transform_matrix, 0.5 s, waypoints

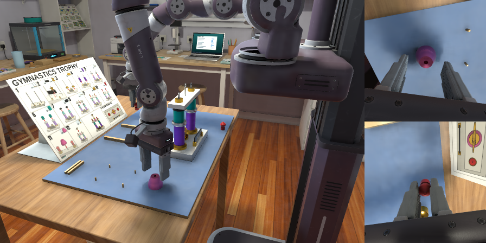R 595 -179 72, 0 0 -100, 100 0 0, 21. L 310 243 60, 0 0 -100, 94 -35 0, 58. Base. Camera 41 790 471, 30 -86 -40, -94 -33 0
right matrix: -0.005 1.000 0.003 0.595 1.000 0.005 0.000 -0.179 0.000 0.003 -1.000 0.072; gripper: 0.021
left matrix: 0.349 0.937 0.004 0.310 0.937 -0.349 -0.002 0.243 0.000 0.005 -1.000 0.060; gripper: 0.058
base: 0.000 0.000 0.000

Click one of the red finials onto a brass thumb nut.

right matrix: -0.249 0.968 0.005 0.496 0.968 0.249 -0.004 -0.098 -0.005 0.004 -1.000 0.212; gripper: 0.000
left matrix: 0.349 0.937 0.005 0.310 0.937 -0.349 -0.002 0.243 0.000 0.005 -1.000 0.060
